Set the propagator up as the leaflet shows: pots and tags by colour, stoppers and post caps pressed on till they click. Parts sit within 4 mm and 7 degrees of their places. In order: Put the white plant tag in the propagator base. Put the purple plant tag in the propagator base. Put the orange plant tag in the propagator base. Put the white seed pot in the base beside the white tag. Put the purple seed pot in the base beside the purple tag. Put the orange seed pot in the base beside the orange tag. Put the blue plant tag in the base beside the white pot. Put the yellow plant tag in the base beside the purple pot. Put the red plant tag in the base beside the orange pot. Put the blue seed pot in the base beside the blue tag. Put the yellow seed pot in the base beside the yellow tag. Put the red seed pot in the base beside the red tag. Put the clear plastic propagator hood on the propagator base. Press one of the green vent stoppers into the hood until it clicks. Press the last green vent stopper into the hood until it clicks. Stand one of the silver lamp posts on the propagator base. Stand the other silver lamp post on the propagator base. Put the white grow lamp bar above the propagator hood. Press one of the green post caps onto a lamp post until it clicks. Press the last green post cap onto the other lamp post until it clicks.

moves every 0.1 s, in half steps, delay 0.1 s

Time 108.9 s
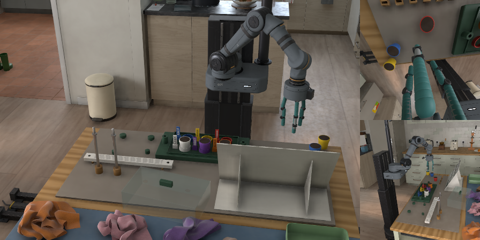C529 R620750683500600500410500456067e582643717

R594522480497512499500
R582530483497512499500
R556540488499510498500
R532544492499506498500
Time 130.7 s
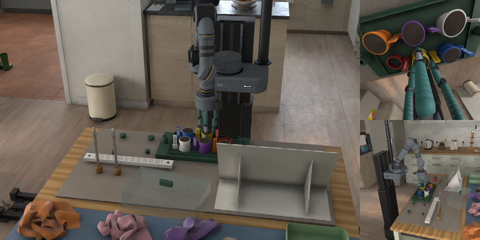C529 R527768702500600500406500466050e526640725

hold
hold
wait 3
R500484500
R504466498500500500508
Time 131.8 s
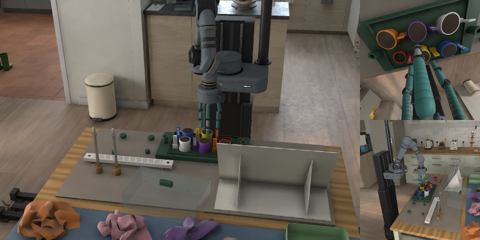C529 R530758700500600500406500466067e527635733

R587472459
R594484455
R596492455
R596498455
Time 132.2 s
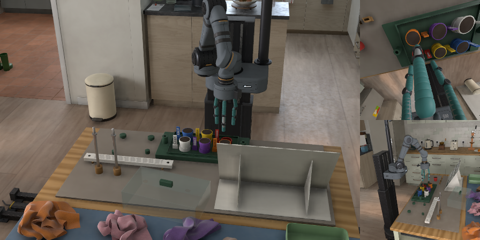C529 R548751692500600500406500466067e537634730

R595500453
R593500454
R594500455
R594502455
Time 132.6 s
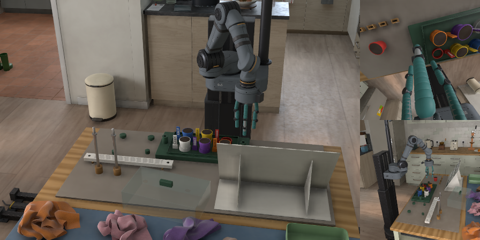C529 R569750681499600501406500466067e551637721

R596504455
R594510455
R589518458
R579528462
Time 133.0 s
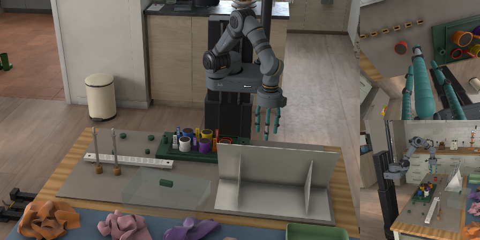C529 R590752671499600501406500466067e566643712

R556538473
R530542484
R510532493
R501522497
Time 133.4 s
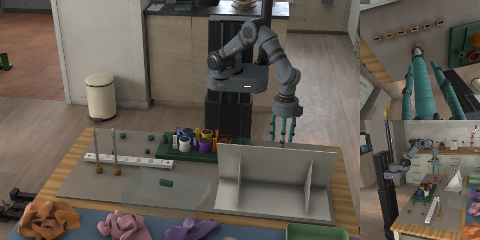C529 R603759665499600501406499466067e577651704

R500514500
R500510500
hold
hold
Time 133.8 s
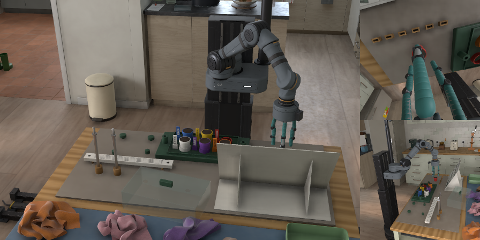C529 R603763665500600500406500466067e577653703

hold
R501520497
R502542495
R502544495
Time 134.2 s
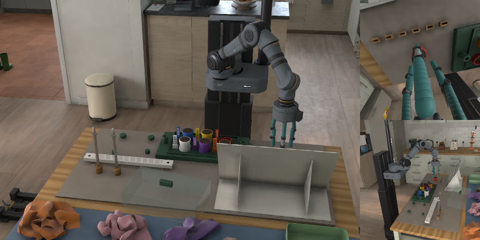C529 R603765665500600500406500466067e578654703

R501534497
R500524500
R498516501
R500510500
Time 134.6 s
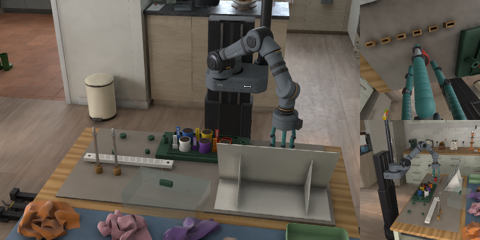C529 R604773664500600500406500466067e580658700

hold
R500502500
R500500500500500500479
hold
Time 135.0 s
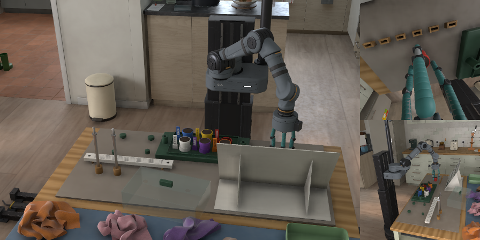C529 R604774664500600500406500466067e580659699

hold
hold
hold
hold
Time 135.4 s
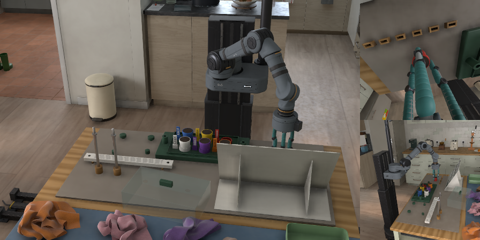C529 R604774664500600500406500466050e580659699

hold
hold
R498484501
R495464504
R485446511
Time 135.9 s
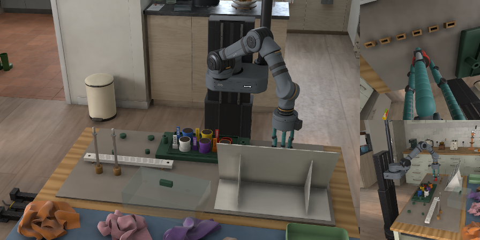C529 R604772664500600500406500466049e580658700

R471438518
R450440529e447456539
R433452541
R419468550
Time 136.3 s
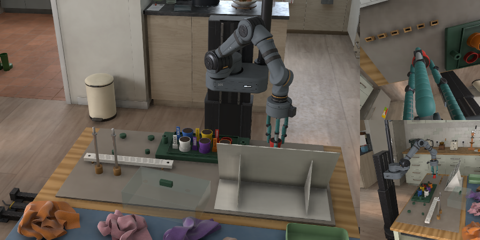C529 R595759669500600499406500466049e572649707

R414480552
R410490554
R408498555
R409502556
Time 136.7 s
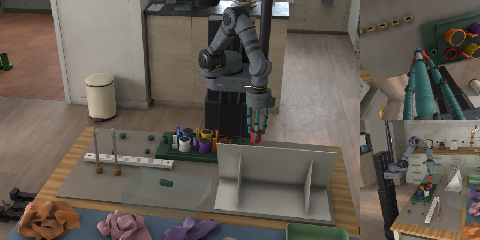C529 R576755681500600499406500466049e557640717

R411502556
R412506553
R419510550
R436518538
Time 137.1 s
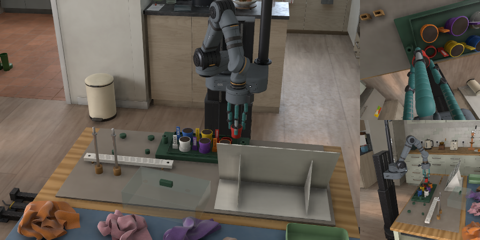C529 R556756693500600500406500466049e544636726

R458524523
R481524511
R495520502
R500512500
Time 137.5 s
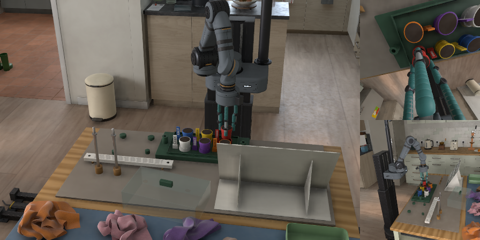C529 R549761698500600500406500466049e539636727

hold
R500500500
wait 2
R500502500
R501506502
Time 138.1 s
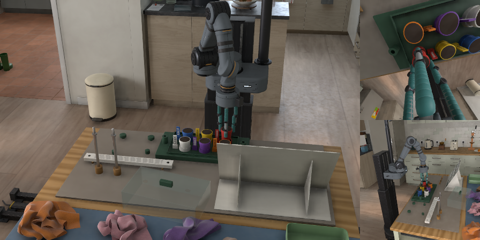C529 R549762698500600500406500466049e539637725

R501510502
R500510500
R500510500
R500510500
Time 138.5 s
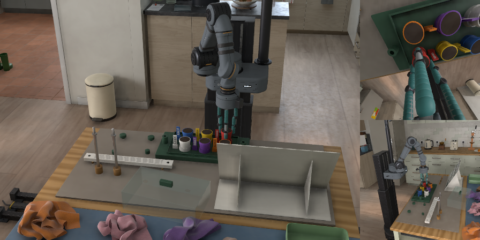C529 R549764698500600500406500466049e540638724

R500512500
R500512500
R500510500
R500510500
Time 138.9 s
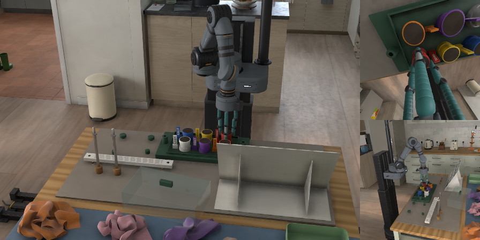C529 R549767698500600500406500466049e541640722

hold
R500502500
R500500500
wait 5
R500500500500500500514
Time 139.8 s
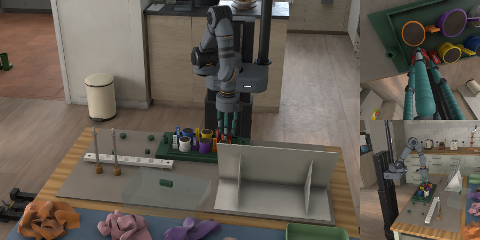C529 R549768698500600500406500466049e541640721

R500500500500502500510
hold
hold
hold
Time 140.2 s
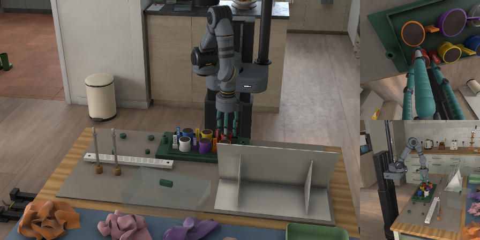C529 R549768698500600500406500467059e541640721

hold
R499482498
R498462496498500501515
R495442485495500502500
R491426471494502501500
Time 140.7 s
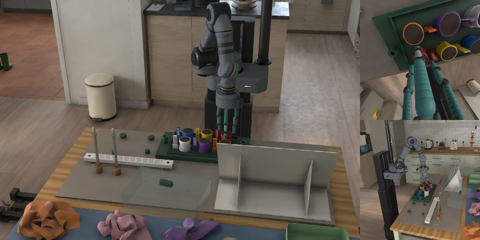C529 R548762697500600499406499467060e540638724

R487418451494504501500
R482420436493504503500
R478424427491504504500
R478430422491504504500
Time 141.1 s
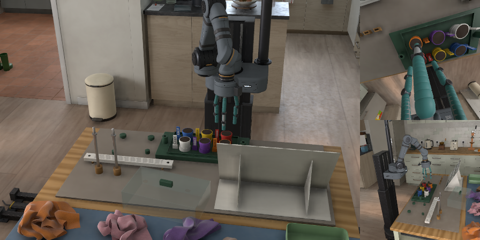C529 R545745685498600493405496469074e536632733

R477440425493504503500
R480456430495502502500
R484480446495502502500
R490500463
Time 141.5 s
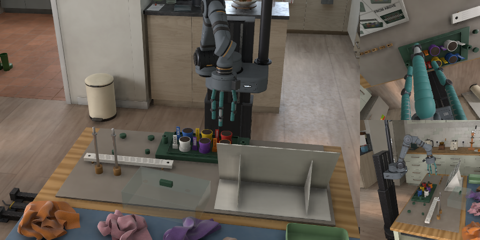C529 R540733670497599488404493472074e535632731

R494504481496500502500
hold
R500500500
hold
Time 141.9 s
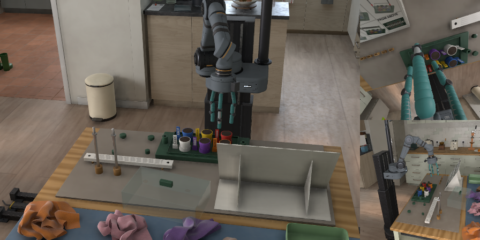C529 R539733667496599487404492472074e535633728

B500499500
B500491500
B500477500
B501462500
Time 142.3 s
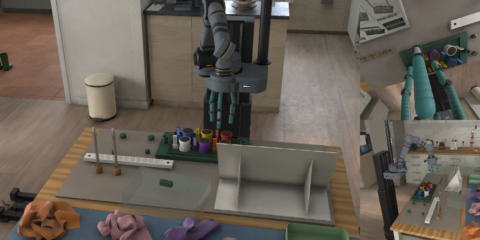C529 R538734667495599486404492472074e533633729

B501451500
B500447500
B500451500
B500460500
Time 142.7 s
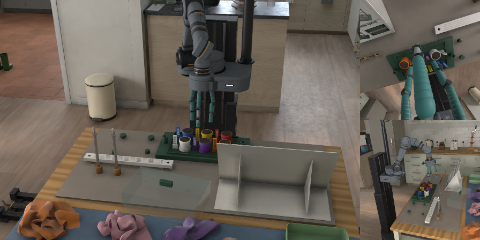C529 R515734671496599486404492472074e514633732

B500474500
B500490500
hold
hold
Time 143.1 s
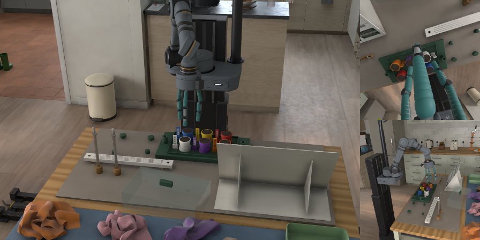C529 R506734673496599486404493472074e501633735

R498496486498500501500 B500499500
R486492469496502500500
R478498446494504501500
R480504426491504504500
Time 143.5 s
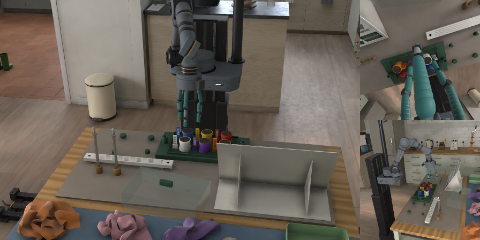C529 R504732668496599484404492473074e502634733

R481510410489504505500
R475512401486506504500
R470514399485506505500
R473514400485506505500
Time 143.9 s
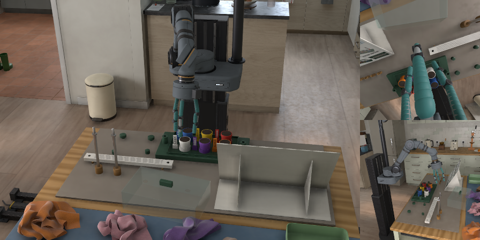C529 R499735648492597477403487478074e502640721

R474516400485506505500
R474516398485506505500
R472516399485504505500
R471518401485504505500
